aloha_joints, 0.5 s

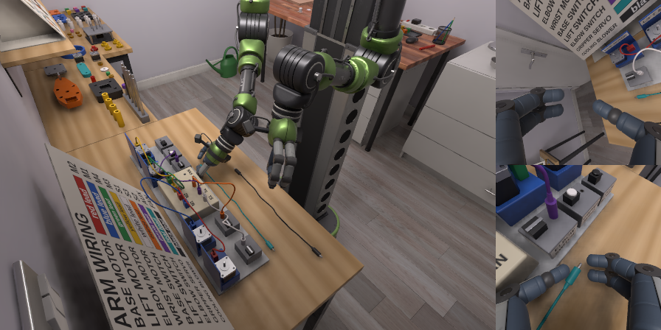R joints -48 0 67 -49 -48 -162, 426 -60 813, 29 -60 -75, -76 -62 20, 22, tips 0 -20 129, 12 19 131, -12 19 131. L joints 7 -17 129 -2 -97 45, 445 333 1067, 57 55 -61, -29 -56 -77, 37, tips 0 27 129, 12 -26 131, -12 -27 130. Torso joints 795. Base. Camera 721 608 1502, -43 -57 -70, -81 59 2
[0.117, -0.298, 2.248, -0.026, -1.691, 0.785, 0.29, 0.000, 0.027, 0.129, 0.012, -0.026, 0.131, -0.012, -0.027, 0.130, -0.832, -0.003, 1.177, -0.863, -0.835, -2.823, 0.18, 0.000, -0.020, 0.129, 0.012, 0.019, 0.131, -0.012, 0.019, 0.131, 0.795, 0.000, 0.000, 0.000]

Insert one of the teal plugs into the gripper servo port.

[0.117, -0.297, 2.247, -0.026, -1.691, 0.784, 0.29, 0.000, 0.027, 0.129, 0.012, -0.026, 0.130, -0.012, -0.027, 0.130, -0.875, -0.006, 1.179, -0.848, -0.917, -2.762, 0.18, 0.000, -0.021, 0.129, 0.012, 0.019, 0.131, -0.012, 0.019, 0.131, 0.795, 0.000, 0.000, 0.000]
